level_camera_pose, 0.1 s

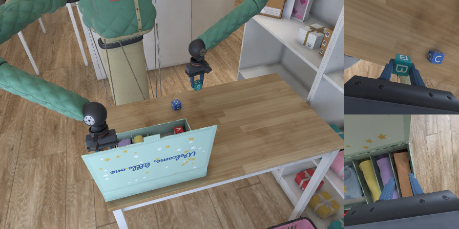R -287 836 643, 6 97 -21, -96 0 -27, 38. L 93 858 1142, 0 100 0, -93 0 -37, 39. Base. Camera 962, -3 68 73, 100 4 0
R428709411506597479404500473038 L523715535500600500407500463039 B500500500

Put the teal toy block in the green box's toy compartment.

R428709411506597478404500473038 L518713526500600500406500465029
